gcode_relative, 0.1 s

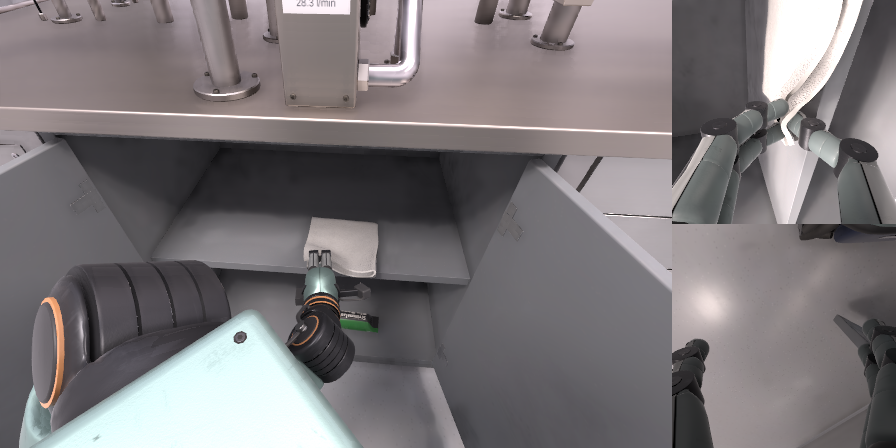R 328 -237 288, 0 0 -100, 0 100 0, 126, tips 0 -75 146, 12 74 147, -12 74 147. L 349 403 449, 56 74 -37, -22 -30 -93, 0, tips 0 11 146, 12 -4 147, -12 -5 147. Head 50 44. Camera 104 63 961, 46 55 -70, 76 -64 0

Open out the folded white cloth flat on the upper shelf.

T2 G91 G1 X-0.6 Y-0.3 Z-6.3 A1.5 B-1.2 C-2.5 S0.0
